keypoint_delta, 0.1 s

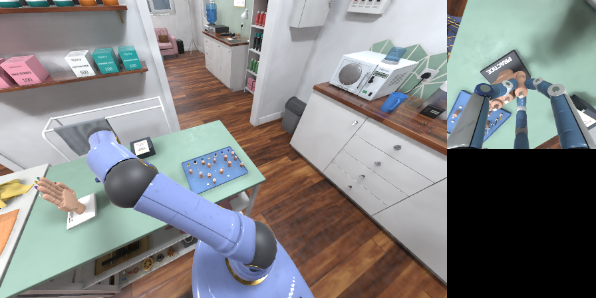R -413 589 377, 0 100 0, -53 0 85, 16, tips 0 -16 146, 13 7 146, -15 9 146. Base. Camera 731, 0 72 69, 100 0 0

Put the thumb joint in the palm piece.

R501503500492501512507501488t500508497i490495495m510494495
